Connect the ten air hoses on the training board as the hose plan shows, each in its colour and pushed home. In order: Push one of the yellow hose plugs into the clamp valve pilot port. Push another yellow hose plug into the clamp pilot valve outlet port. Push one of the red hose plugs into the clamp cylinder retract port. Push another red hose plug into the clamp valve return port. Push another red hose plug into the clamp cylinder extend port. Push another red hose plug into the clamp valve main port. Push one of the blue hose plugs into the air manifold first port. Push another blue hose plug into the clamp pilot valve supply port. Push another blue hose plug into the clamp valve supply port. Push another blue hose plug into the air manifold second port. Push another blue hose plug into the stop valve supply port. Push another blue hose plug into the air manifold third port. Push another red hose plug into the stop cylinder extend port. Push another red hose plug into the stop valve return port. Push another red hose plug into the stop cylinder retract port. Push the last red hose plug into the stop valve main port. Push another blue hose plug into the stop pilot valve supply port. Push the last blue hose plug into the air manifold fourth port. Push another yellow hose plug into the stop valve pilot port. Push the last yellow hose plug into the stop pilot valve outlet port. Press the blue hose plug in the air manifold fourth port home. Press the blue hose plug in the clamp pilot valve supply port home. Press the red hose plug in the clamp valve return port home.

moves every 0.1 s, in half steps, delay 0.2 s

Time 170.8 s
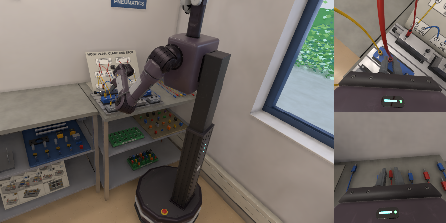C531 R489683727453558567581499558022e580630632 L423669583446582519533500595012e464638489

L500502497
L499506496
L499510496
L500510497
L500510497
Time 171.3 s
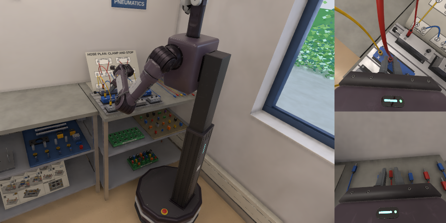C531 R489683727453558566581499558022e580630632 L422670583446582519533500595012e463637489

L501510499
L501510499
L500508497
L501508499
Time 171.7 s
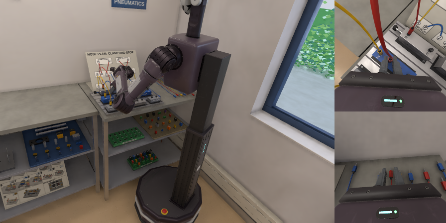C531 R489683727453558566581499558022e580630632 L422672583446582519533500595012e461636488

L501506499
L500506497
L500506497
L500506497
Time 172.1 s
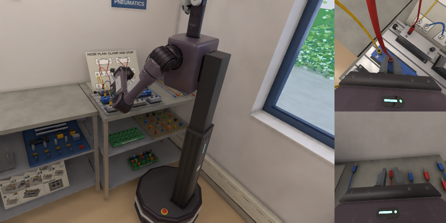C531 R489683727453558566581499558022e580630632 L423674583446582519533500595012e460635487

L500510497
L500498497
hold
hold
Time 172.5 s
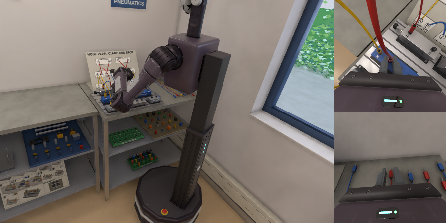C531 R489683727453558567581499558022e580630632 L422675583445582519533500595012e459634487

hold
L501498499
hold
L500502497
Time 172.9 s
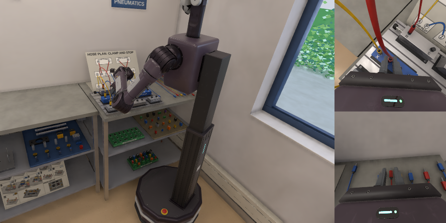C531 R489683727453558566581499558022e580630632 L422674583446582519533500595012e460635487

L500504497
L500506497
hold
hold
L501504499
